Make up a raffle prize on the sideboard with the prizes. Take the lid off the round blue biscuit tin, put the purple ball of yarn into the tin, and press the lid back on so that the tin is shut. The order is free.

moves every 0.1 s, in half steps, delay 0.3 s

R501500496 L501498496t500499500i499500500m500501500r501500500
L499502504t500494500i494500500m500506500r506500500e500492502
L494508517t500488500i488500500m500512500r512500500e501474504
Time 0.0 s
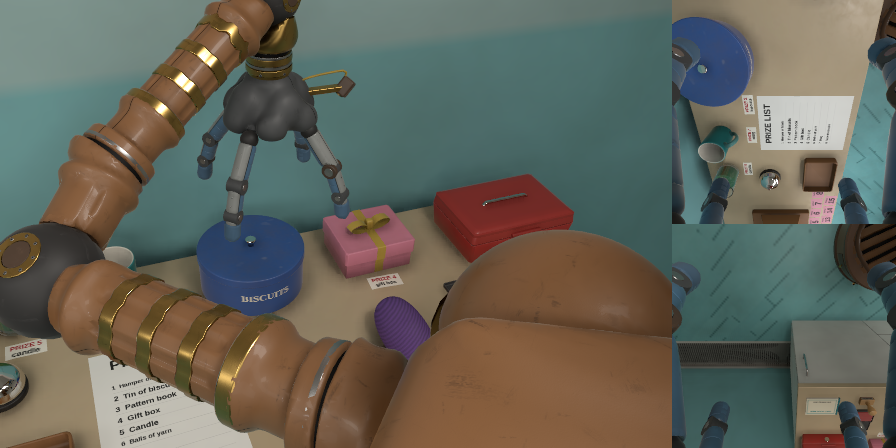C537 R728627371500600499408500539196t500390679i609500679m500609679r391500679e626568373 L486640451500600500592500461196t500610679i610500679m500390679r390500679e441613367

L490512532t500489500i488500500m500512500r512500500e501454506
Re496506501 L485518542t500492500i489500500m500511500r511500500e503442510
L483526551t500495500i489500500m500511500r511500500e508442513
R502498498 L482534559t500495500i489500500m500511500r511500500e515446524
L482538563t500494500i489500500m500511500r511500500e521472534
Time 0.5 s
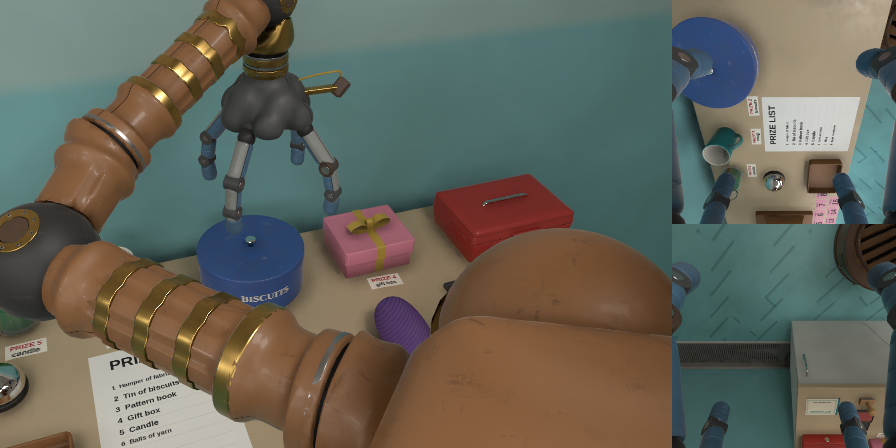C537 R728627371500600499408501539196t500390679i609500679m500609679r391500679e625568373 L483643458499600499592500461172t500596679i595500679m500405679r405500679e441604368

L484540565t500492500i489500500m500511500r511500500e526500545
L484546565t500492500i489500500m500511500r511500500
L484552561t500491500i489500500m500511500r511500500
L483556555t500491500i488500500m500512500r512500500
L485560550t500491500i488500500m500512500r512500500
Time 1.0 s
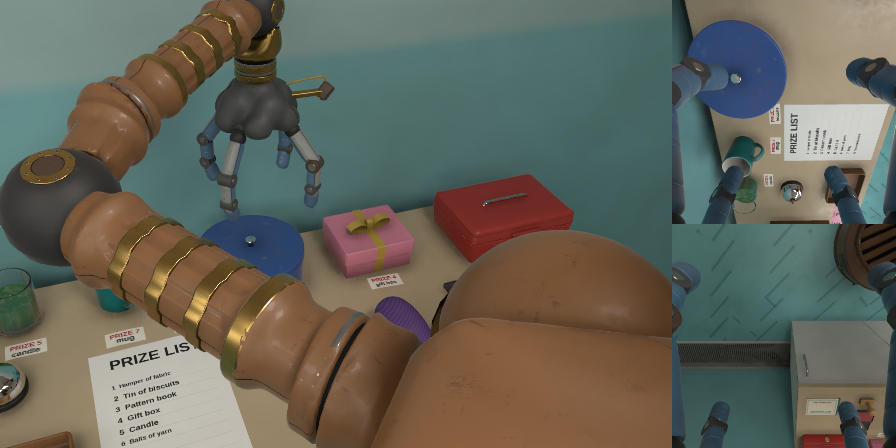C537 R728627371500600499408501539196t500390679i609500679m500609679r391500679e626568373 L479653474500600498592499461147t500587679i580500679m500420679r420500679e445597375

L488562544t500491500i488500500m500512500r512500500e527532533
L489560536t500491500i488500500m500512500r512500500e524528527
L489554526t500489500i488500500m500512500r512500500e522528525
L492548515t500488500i488500500m500512500r512500500e517528520
L493540509t500488500i487500500m500513500r513500500
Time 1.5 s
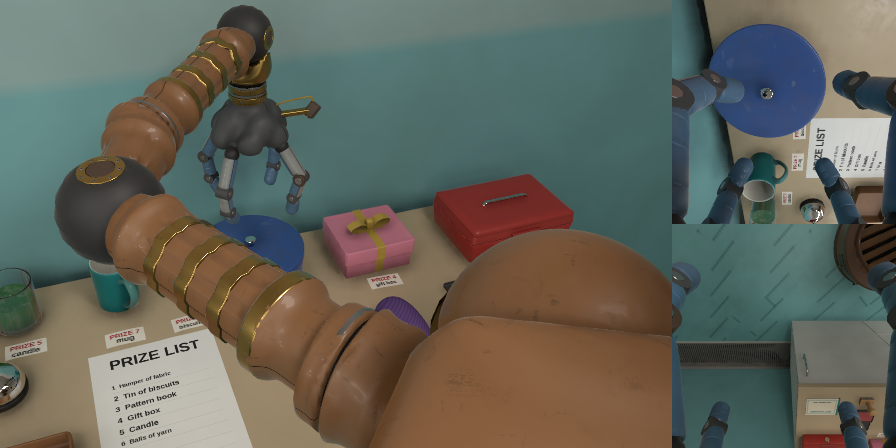C537 R728627371500600499408501539196t500390679i609500679m500609679r391500679e626568373 L474672490500600499592499461112t500571679i561500679m500440679r440500679e453606387

L497530506502502502500t500487500i487500500m500513500r513500500
L501514504t500487500i487500500m500513500r513500500
Lt500487500i487500500m500513500r513500500
Lt500487500i487500500m500513500r513500500
Lt500487499i494500499m500506499r506500499
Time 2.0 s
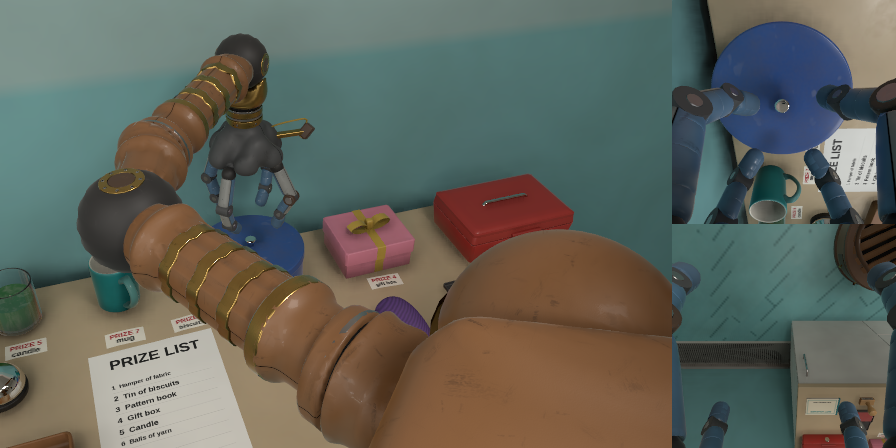C537 R728627371500600499408501539196t500390679i609500679m500609679r391500679e626568373 L472682493499600499592500460073t500551679i541500679m500459679r459500679e455611389

Lt500487499i495500499m500505499r505500499
Lt500497499i494500498m500506498r506500498
Lt500493496i484500493m500516493r516500493
L501496496t500497500i500500501m500500501r500500501
L503494494t500496500i497500499m500503499r503500499
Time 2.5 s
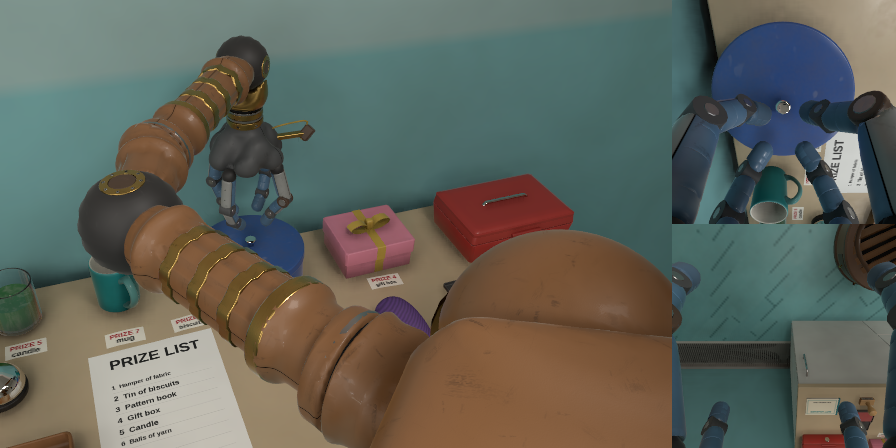C537 R728627371500600499408501539196t500390679i609500679m500609679r391500679e626568373 L472682493499600500592501460042t500532678i529500678m500471678r471500678e455611389

Lt500491497i490500495m500510495r510500495
Lt500500502i505500502m500495502r495500502
Lt500502502
L502500498
L502514498
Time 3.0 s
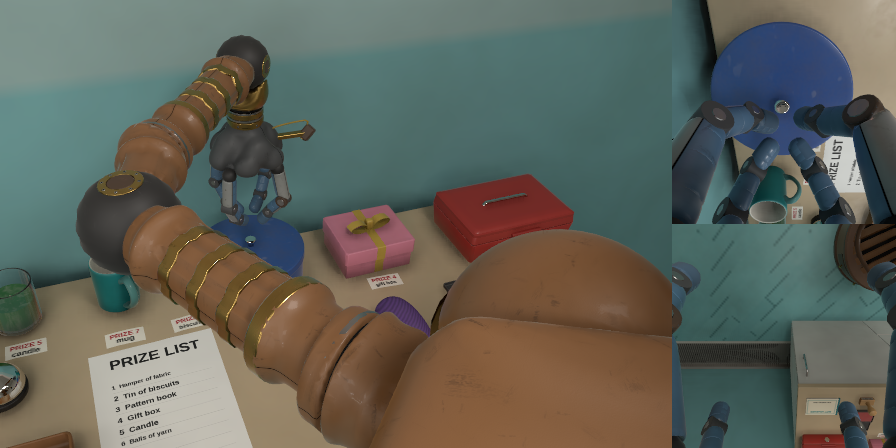C537 R728627371500600499408501539196t500390679i609500679m500609679r391500679e626568373 L472681493499600500592501460023t500524676i518500674m500482674r482500674e455611389

L502528500
L502540500502498500500
L504546499e509526507
L502546502e511520509
L500536502t500498500i497500500m500503500r503500500
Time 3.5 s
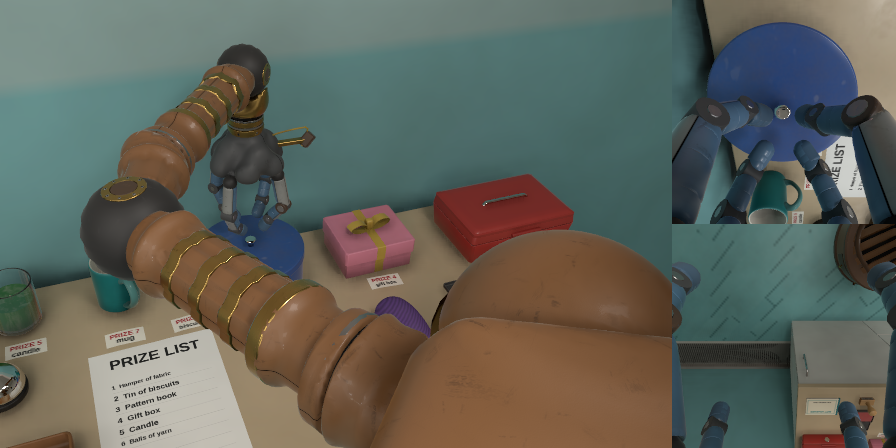C537 R728627371500600499408501539196t500390679i609500679m500609679r391500679e626568373 L472687494499600500592500461038t500529679i529500679m500471679r471500679e456615389

L502524500t500496500i495500500m500505500r505500500
L503514496t500496500i495500500m500505500r505500500
L501506496t500496500i494500500m500506500r506500500
Lt500496500i495500500m500505500r505500500
Lt500496501i494500500m500506500r506500500
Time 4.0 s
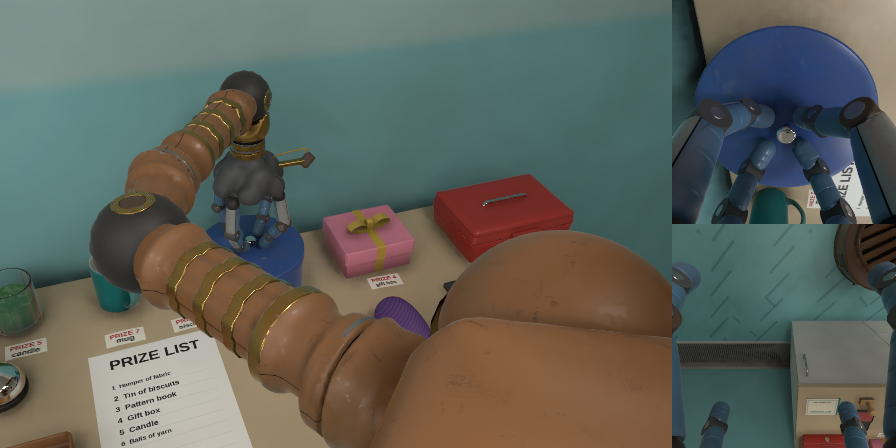C537 R728627371500600499408501539196t500390679i609500679m500609679r391500679e626568373 L472697494499600500592501461031t500525679i525500679m500475679r475500679e457619390

Lt500496500i494500499m500506499r506500499
Lt500495500i494500499m500506499r507500499
Lt500494499i499500499m500501499r507499499
Lt500497498i495500497m500505497r505499497
Lt500492495i487500493m500513493r513500493
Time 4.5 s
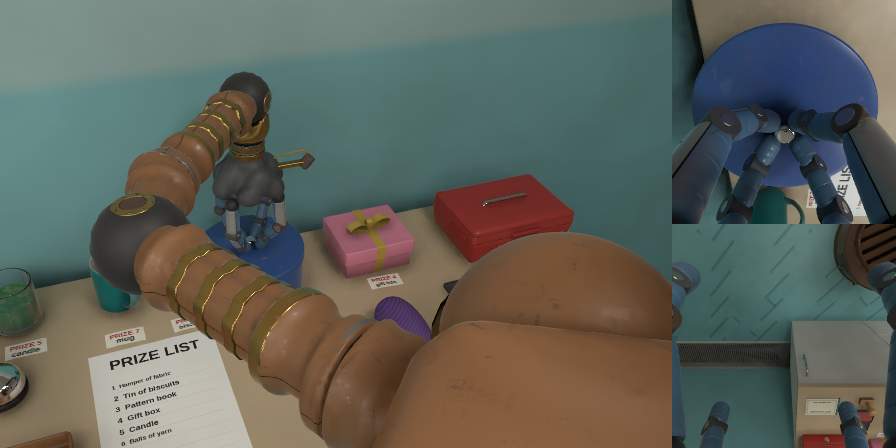C537 R728627371500600499408501539196t500390679i609500679m500609679r391500679e625568373 L472697494499600500592501461019t500520679i518500679m500481679r480501680e457619390

Lt500488492i480500489m500521488r520500488
Lt500487492i480500488m500522487r521500487
L504500497
L504490497
L503478496m501520488r521500488
L501464496m501521488
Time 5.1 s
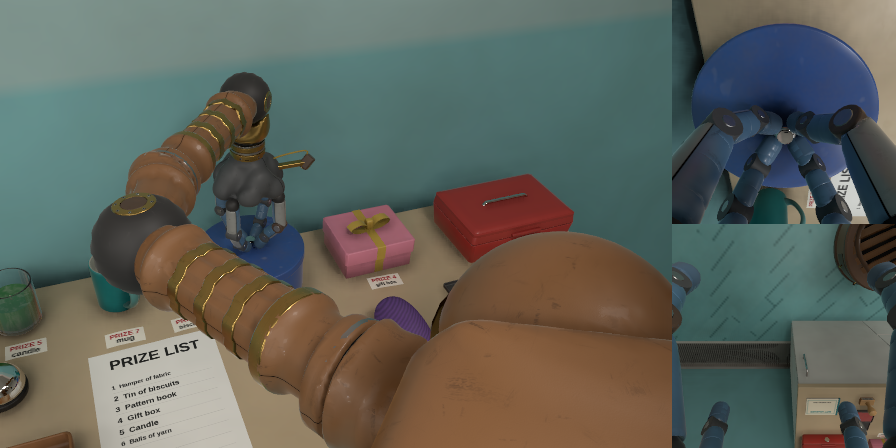C537 R728627371500600499408501539196t500390679i609500679m500609679r391500679e626568373 L472697494499600500592501461015t500518678i516500678m500483678r481500679e457619390

L499454496
L500452498
L500460498
L502478498
Le507494507
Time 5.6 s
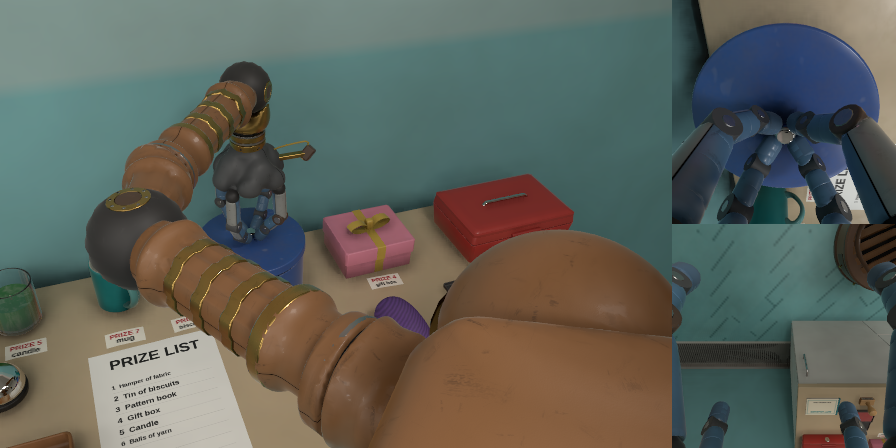C537 R728627371500600499408501539196t500390679i609500679m500609679r391500679e626568373 L472691494499600500592501461015t500518678i516500678m500483678r482501678e456617389

hold
L500496498
hold
L503496494
L509496477
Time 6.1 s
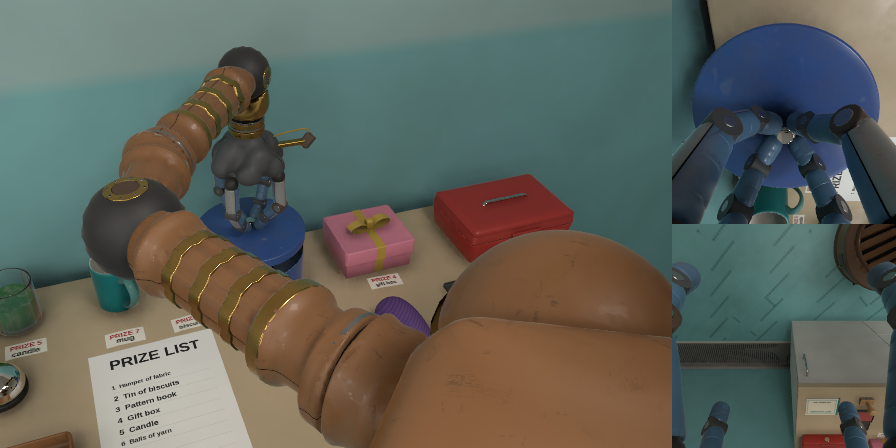C537 R728627371500600499408501539196t500390679i609500679m500609679r391500679e626568373 L472686494499600500592501461015t500518678i516500678m500483678r482501678e456614390

L516496455
L526496436
L532496421e465506452
L536496410e465506448
L540496404e467510446
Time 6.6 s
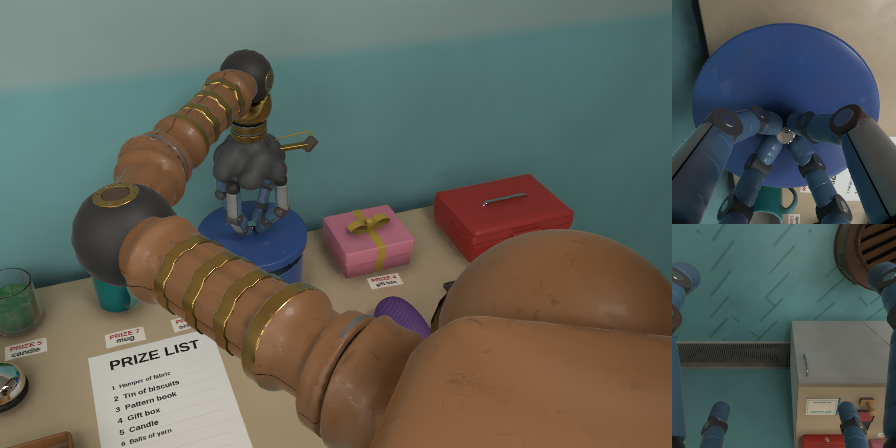C537 R728627371500600499408501539196t500390679i609500679m500609679r391500679e626568373 L474686490499600501592501461015t500518678i516500678m500483678r482501678e453614386

L542496404e469506446
L542492404i481499489r520499488e473508449
L539496400e475510447
L539508398497502496500e476514445
L536534408e483528452
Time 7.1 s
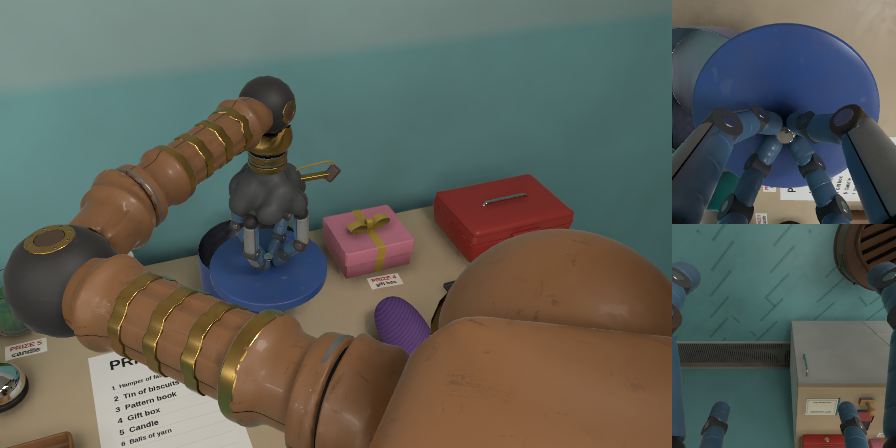C537 R728627371500600499408501539196t500390679i609500679m500609679r391500679e626568373 L485686464499600502592502461015t500518678i516500678m500483678r482501678e440616366

L530562423e493544465
L520582451e501552478
L509586477e507550491
L505576489e510542501
L505560493e511534505
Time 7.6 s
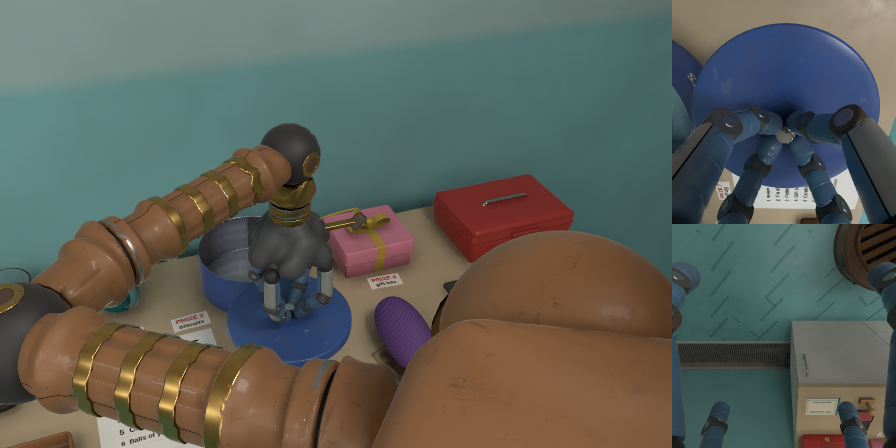C537 R728627371500600499408500539196t500390679i609500679m500609679r391500679e626568373 L494693442500600501592501460015t500518678i516500678m500483679r482500678e436622354

L505542493e509524505
L503528496t500490495i485499492m500516491r515499492
L499510496t500497498i495500497m500506497r505500497
Lt500501500i501500500m500499500r499500500
Lt500501500i501500500m500499500r499500500
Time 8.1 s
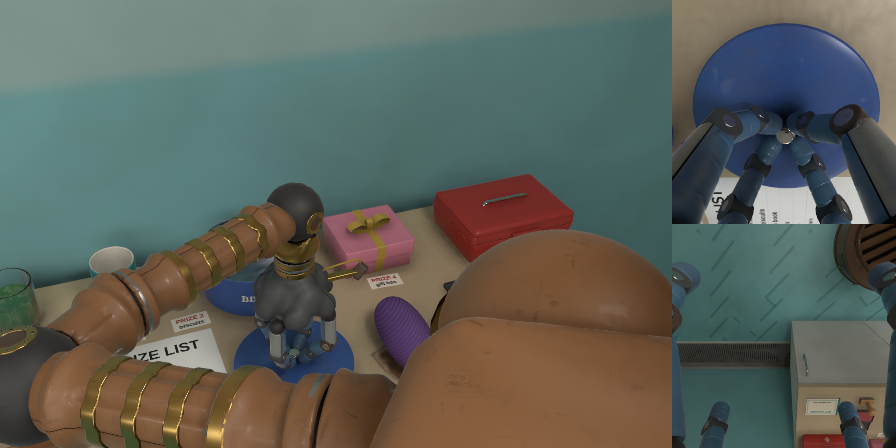C537 R728627371500600499408501539196t500390679i609500679m500609679r391500679e626568373 L496713439500600500592500460015t500518678i516500678m500483679r482500678e438632351

Lt500501500i501500500m500498500r499500500
Lt500502499i502500499m500498499r498500499
Lt500506499i507500499m500493499r495500499
Lt500511500i513500500m500488500r489500500
Lt500515501i517500501m500484501r485499501
Lt500517501i518500501m500482501r482499501
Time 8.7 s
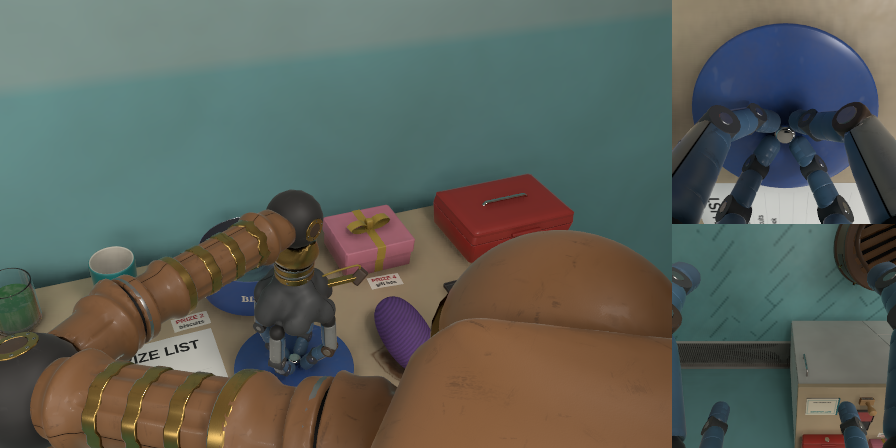C537 R728627371500600499408501539196t500390679i609500679m500609679r391500679e626568373 L495714439500600500592500460024t500522678i520500678m500479678r478501678e438633351

L502494498t500502500i503500500m500497500r498500500
L502478498t500502500i503500500m500497500r497500500
L502456498t500505500i506500500m500494500r494500500
L504436497t500513500i513500500m500487500r487500500
L512426500t500516500i517500500m500483500r483500500e496460517
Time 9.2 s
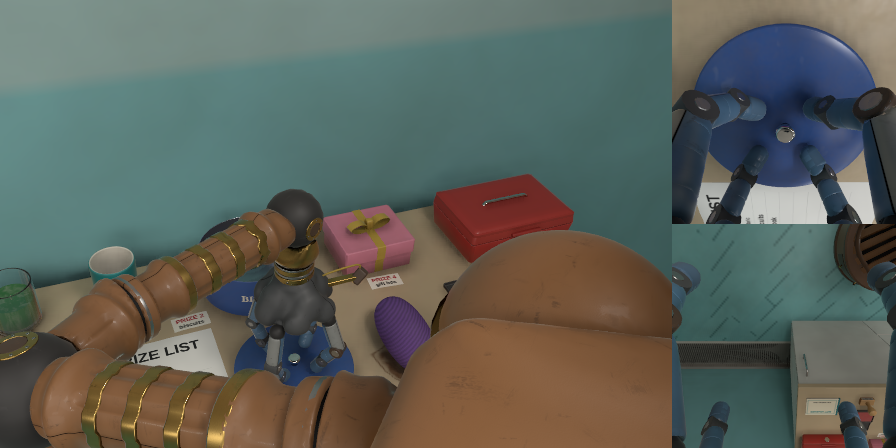C537 R728627371500600499408501539196t500390679i609500679m500609679r391500679e626568373 L495713439500600500592500460054t500537679i536500678m500464679r464500679e438632351

L533422506t500517500i518500500m500482500r482500500
L554426513t500517500i518500500m500482500r482500500
L575446518498500500500t500517500i518500500m500482500r482500500
L592468524t500517500i518500500m500482500r482500500e538486586
L600486527t500518500i519500500m500481500r481500500e544492589
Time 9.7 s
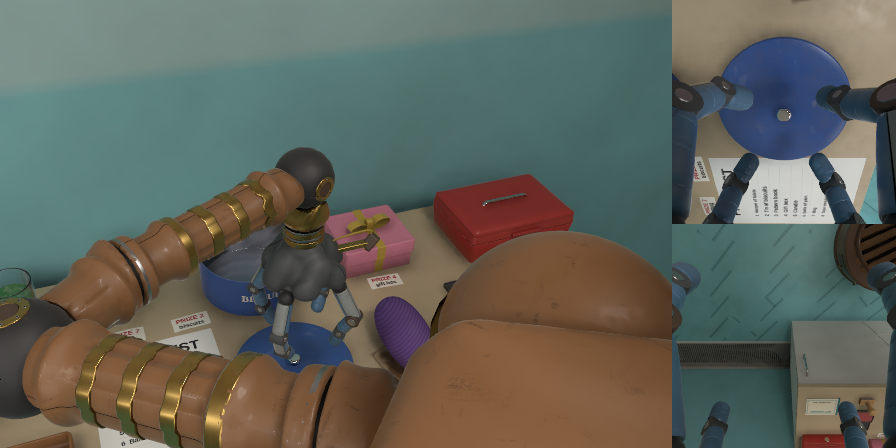C537 R728627371500600499408501539196t500390679i609500679m500609679r391500679e626568373 L502694440500600501592500460100t500561679i559500679m500441679r441500679e438623357

L600496525t500518500i519500500m500482500r481500500
L591496520500500500500i514500500m500486500
L585496517
L577498516
L566502513e543500553
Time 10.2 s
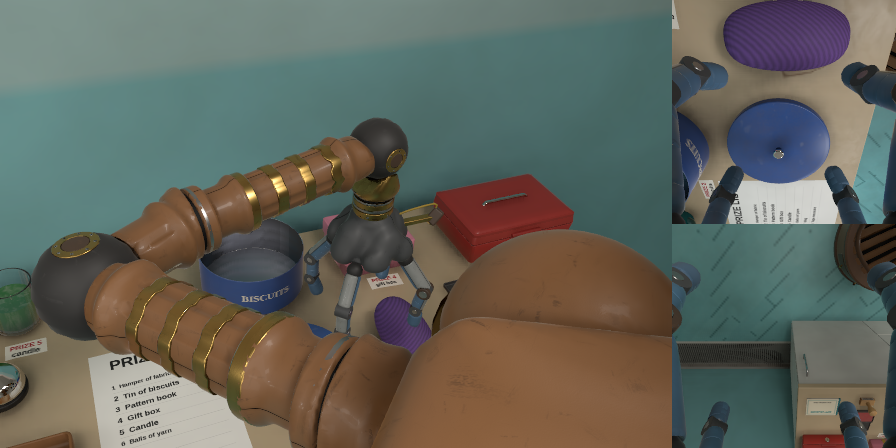C537 R728627371500600499408501539196t500390679i609500679m500609679r391500679e625568373 L528690448500600499592500460155t500588679i587500679m500414679r413500679e449622379

L550502509e534496540
L533498506500500500500e526500529
L516496502e514504514
L506496499502500500500e507506505
hold
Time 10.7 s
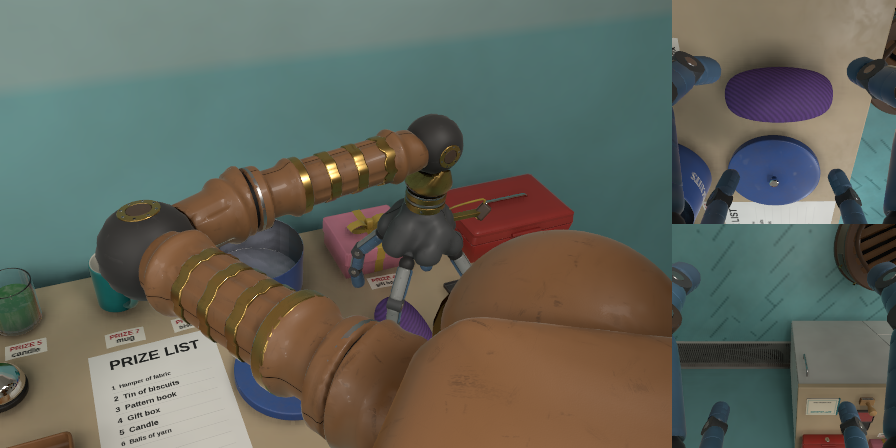C537 R728627371500600499408501539196t500390679i609500679m500609679r391500679e625568373 L543690452499600499592500461160t500589679i589500679m500410679r411500679e459622391

hold
L500516498
L500536500t500495500i498500500m500502500r502500500
L498554502t500490500i492500500m500507500r507500500
L499562504t500488500i488500500m500511500r511500500e508532499
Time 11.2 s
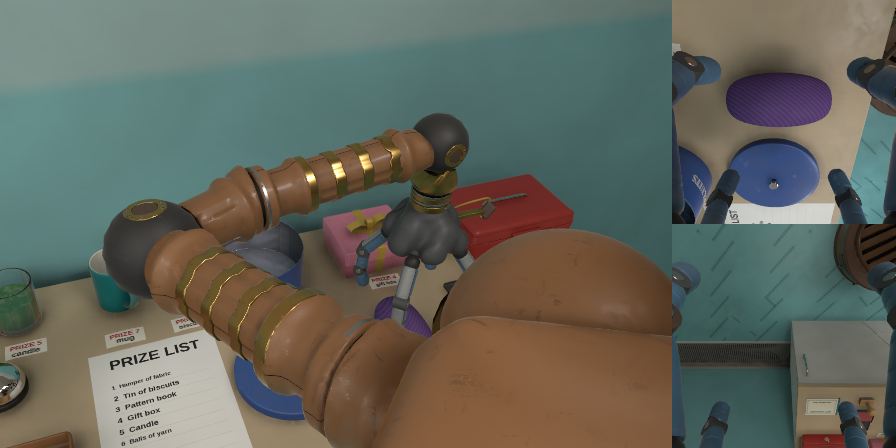C537 R728627371500600499408501539196t500390679i609500679m500609679r391500679e625568373 L544690452499600500592501461160t500589679i590500679m500410679r411500679e459622392

L498560502i488500500m500511500r511500500e506530497
L498552500t500496500i495500500m500510500r504500500e506526497
L498538500t500497500i495500500m500504500r504500500e504520497
L500524500t500496500i494500500m500506500r507500500
L502512498t500494500i489500500m500510500r511500500
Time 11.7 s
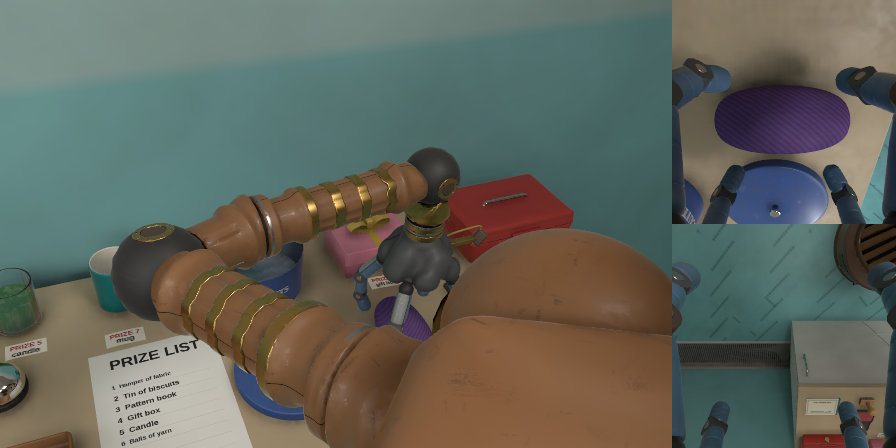C537 R728627371500600499408501539196t500390679i609500679m500609679r391500679e625568373 L543706454499600499592500461136t500577679i577500679m500422679r422500679e460630391

Lt500491500i488500500m500512500r512500500
L502498498t500489500i488500500m500512500r512500500
Lt500488500i488500500m500512500r512500500
Lt500488500i488500500m500512500r512500500
Lt500488500i488500500m500513500r513500500
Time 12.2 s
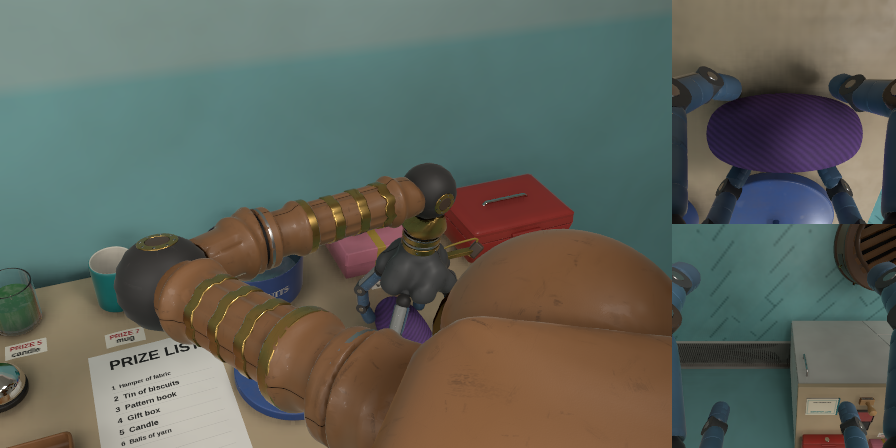C537 R728627371500600499408501539196t500390679i609500679m500609679r391500679e625568373 L543711454499600500592501461110t500566679i564500679m500436679r436500679e461633390

Lt500487500i487500500m500513500r513500500
Lt500487499i487500499m500514499r514500499
Lt500494498i492499497m500509497r509500497
Lt500486495i480499493m500522493r522500493
Lt500479492i470500488m500532488r531500488
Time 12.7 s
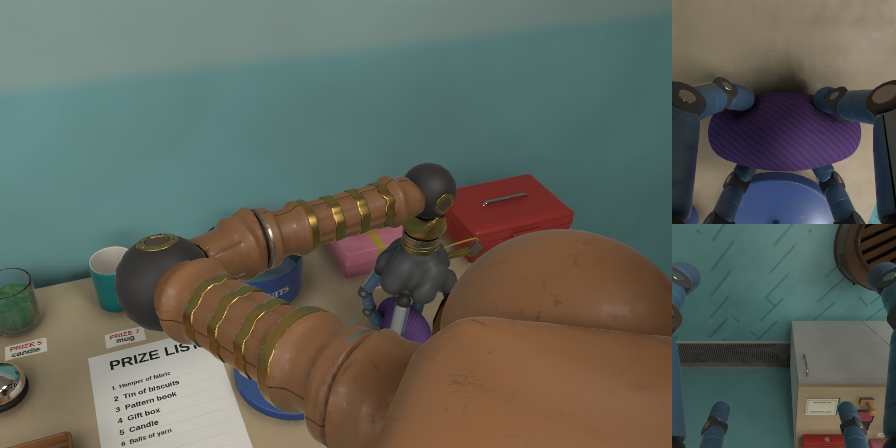C537 R728627371500600499408501539196t500390679i609500679m500609679r391500679e625568373 L543711454499600500592501461082t500550680i550501680m500449680r448500680e461633390

Lt500478492i469500488m500532487r531500487
Lt500483493m500525489r525500489
Lt500486495i480499492m500519492r520500492
Lt500488496i484499494m501515494r516500494
Lt500491498i487499496m501513496r513500496
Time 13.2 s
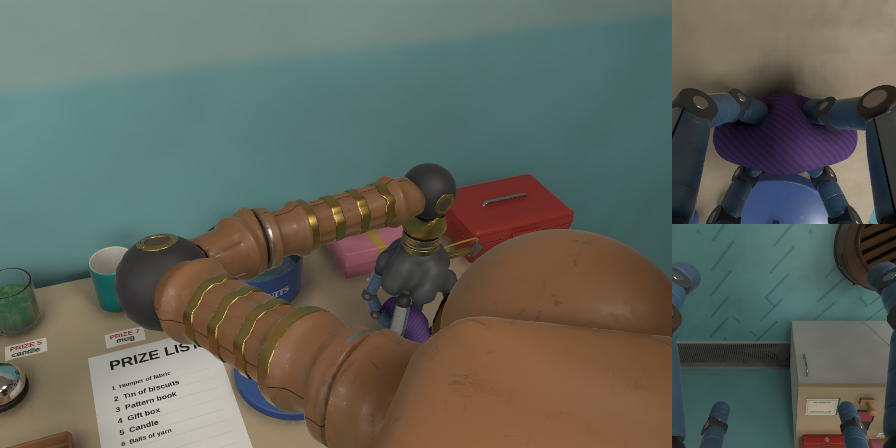C537 R728627371500600499408501539196t500390679i609500679m500609679r391500679e625568373 L543711454499600500592501461051t500538676i534501675m499467675r465500675e461633390

L500492498t500494498i491499497m501509497r509500497
L500478498t500495499i493499498m500507498r507501498
L500460498t500497499i496499499m500504499r505501499
L500442500t500498500i497499500m500503500r503501500
L493426505t500498500i498499500m500502500r503500500e495460509
L479418509t500498499i498499499m500503499r503500499e490454503
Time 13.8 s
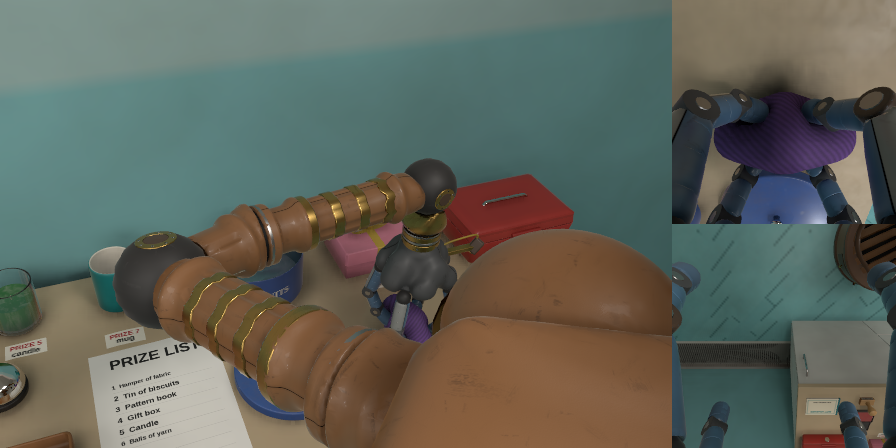C537 R728627371500600499408501539196t500390679i609500679m500609679r391500679e625568373 L543707454499600500592500461055t500538678i537501677m500464677r463500677e460631390

L460420517t500497499i497499499m500503499r503500499e485456496
L441434530t500497499i497499499e483462490
L425456542t500497500m500504499r503501499e484472488
L418478549i497499499m501504499e488484489
L416492550500500500500t500497499m501503499e488492487
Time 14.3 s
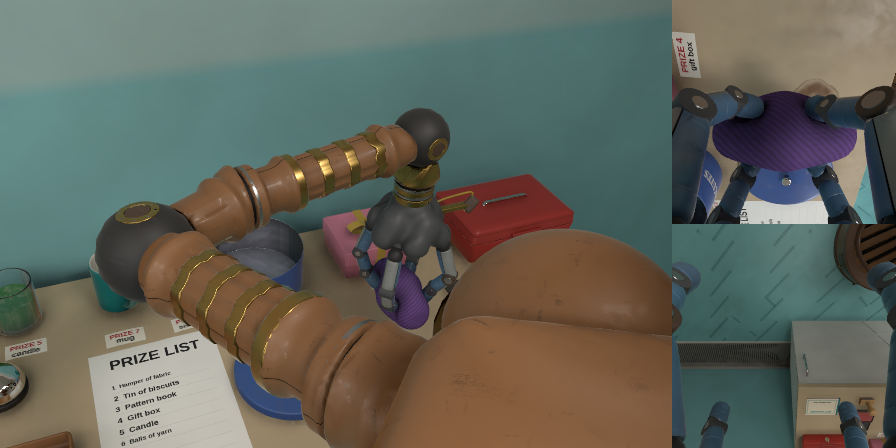C537 R728627371500600499408500539196t500390679i609500679m500609679r391500679e625568373 L536689458499600500592501460063t500541679i541501679m499459679r459499679e457622390

L414498548e493494493
L413498546e495496495
L411500544i497500499m500504499r503500499e498496498
L409500544e500496502
L409498546e503494504
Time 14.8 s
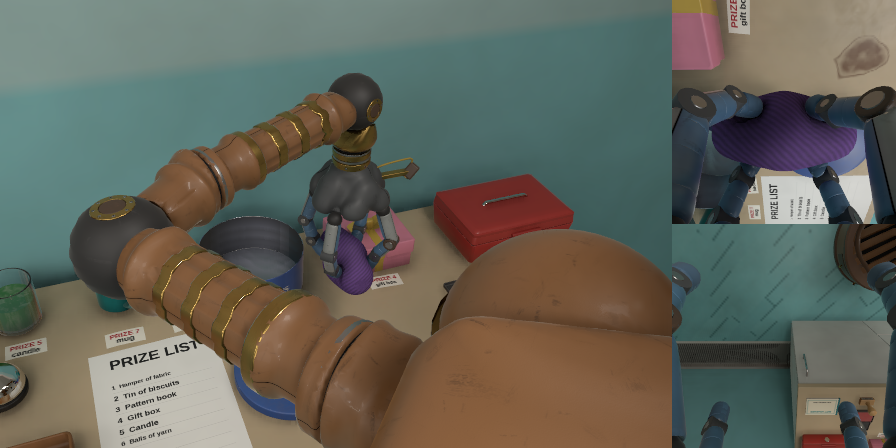C537 R728627371500600499408501539196t500390679i609500679m500609679r391500679e625568373 L511685473500600499592499461065t500542679i542500679m500457680r458500679e453617385

L413496546t500498499e507494509
L417498541e510494513
L426500538e512494515
L438498535
L451496529
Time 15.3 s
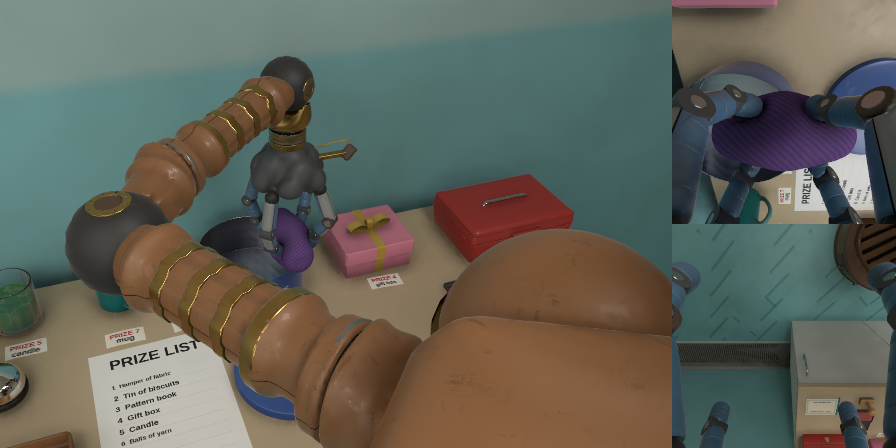C537 R728627371500600499408501539196t500390679i609500679m500609679r391500679e625568373 L488685485500600499592499461066t500542679i543500679m500457680r457500680e453615385

L464498521t500497499
L478498513r504500499
hold
L500496498
hold
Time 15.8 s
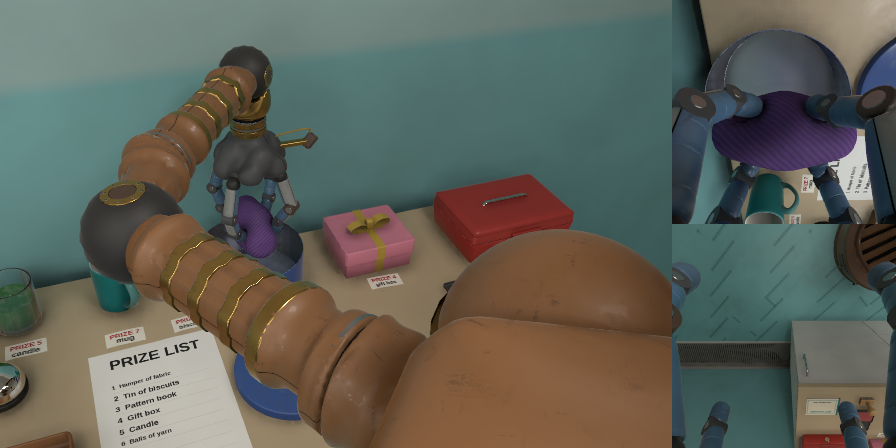C537 R728627371500600499408501539196t500390679i609500679m500609679r391500679e626568373 L473686493500600499592499461066t500543679i543500679m500457680r457500680e456614389

hold
L500514498
L500532500
L500548500e511522507
L500554498
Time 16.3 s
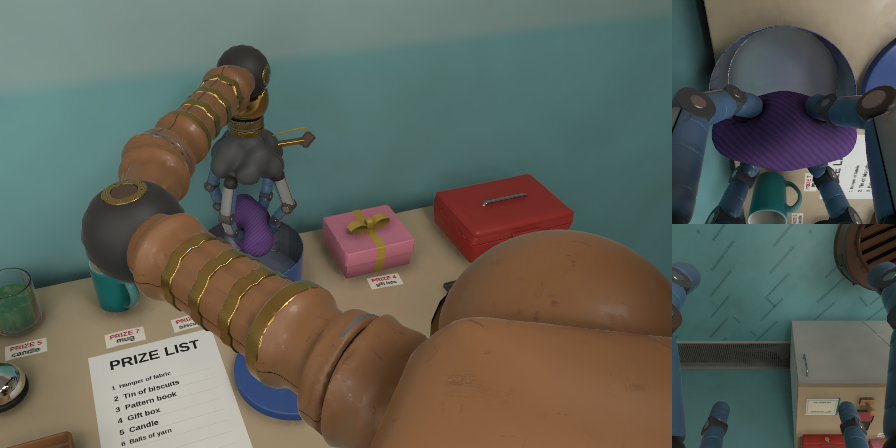C537 R728627371500600499408501539196t500390679i609500679m500609679r391500679e626568373 L472686494500600500592500461066t500543679i543500679m500457680r457499680e456614389

L499560496
L499560496
L497550496
L500540498
L500528500e514514512
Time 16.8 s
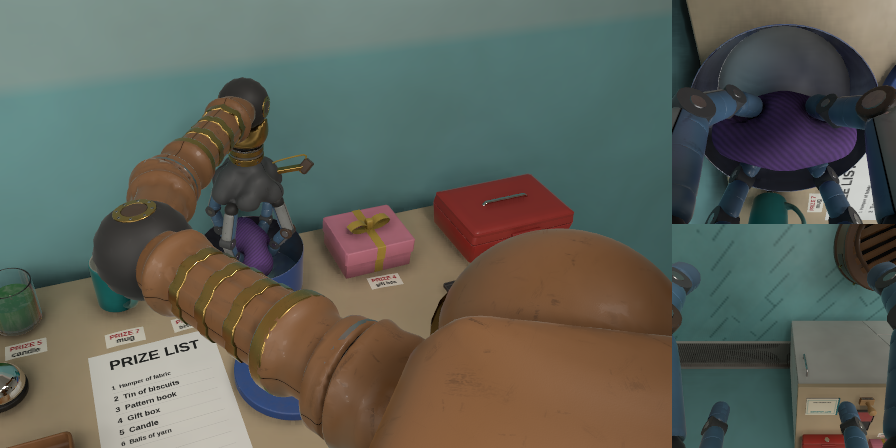C537 R728627371500600499408501539196t500390679i609500679m500609679r391500679e626568373 L472701494500600499592500461066t500543679i543500679m500457680r457499680e457621390

L502520500e512506511
L502506500t500502500i501500500m500499499r499501500
Lt500511500i510500500m500490499r490501500
Lt500516499i516499499m500484499r485500499
L502498498t500514499i515499499m500485499r486500499
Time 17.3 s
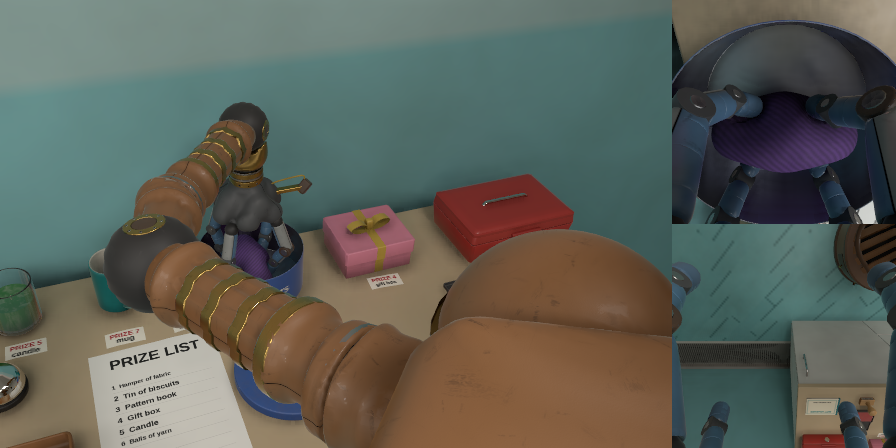C537 R728627371500600499408501539196t500390679i609500679m500609679r391500679e626568373 L471710494500600500592500461067t500543679i543501679m500457680r456500680e459626391

hold
Lt500502500i504500500m500496500r496500500
Lm500497500
hold
hold
